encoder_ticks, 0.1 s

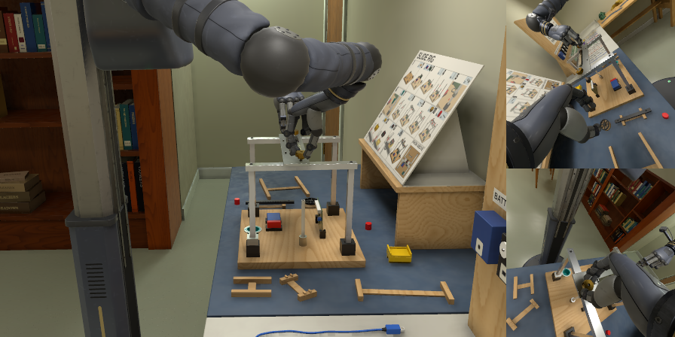R joints 57 41 -76 101 105 -84 -78, 364 -117 1081, -12 -4 -99, -70 71 6, 17, tips 17 30 124, 24 61 126, 7 63 125, -10 43 56, -22 42 51. L joints 81 77 -122 112 132 -31 -88, 358 261 1042, 2 -14 -99, -14 98 -14, 33, tips 15 -23 124, 23 -70 125, 6 -71 125, -10 -40 66, -22 -39 59. Torso joints 935. Base. Camera 251 -1112 1362, 1 95 -30, 100 -2 -2
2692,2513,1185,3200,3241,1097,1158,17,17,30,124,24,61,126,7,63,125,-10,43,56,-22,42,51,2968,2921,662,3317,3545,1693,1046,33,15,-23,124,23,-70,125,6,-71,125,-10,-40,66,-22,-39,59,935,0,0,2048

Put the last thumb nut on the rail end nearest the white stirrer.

2689,2514,1184,3199,3238,1099,1155,2,17,41,121,23,56,124,6,58,123,-10,43,56,-22,42,51,2968,2921,662,3317,3545,1693,1046,33,15,-23,124,23,-70,125,6,-71,125,-10,-40,66,-21,-39,59,935,0,0,2048
